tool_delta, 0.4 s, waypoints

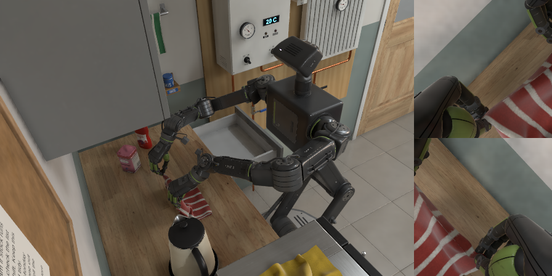R -282 968 1001, 0 100 -1, -76 -1 -65, 0, tips 16 46 121, 20 59 125, 5 56 123, -12 53 122, -28 55 109. L -206 968 833, -19 98 -5, 96 20 20, 0, tips 13 -43 124, 22 -50 125, 5 -51 126, -13 -47 122, -28 -49 109. Base. Camera 2002, -6 62 78, 100 9 0

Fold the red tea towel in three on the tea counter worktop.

R500513538500500499500t501515493i500487495m499498499l500500500 L494497540497501501500t506470484i498518492m500510495r500500500l500499500 B500500500
